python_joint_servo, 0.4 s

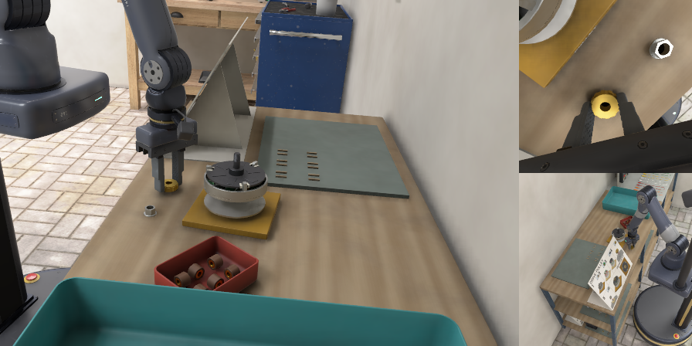R joints 10 53 106 0 22 16, 423 -62 20, 0 0 -100, -42 -91 0, 33. Torso joints 587. Base. Camera 796 -797 445, -22 87 -44, 96 28 7
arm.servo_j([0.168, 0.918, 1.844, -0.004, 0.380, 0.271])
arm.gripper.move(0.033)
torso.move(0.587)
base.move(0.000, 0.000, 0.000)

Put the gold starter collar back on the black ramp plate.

arm.servo_j([0.175, 0.790, 1.728, -0.002, 0.625, 0.262])
arm.gripper.move(0.000)
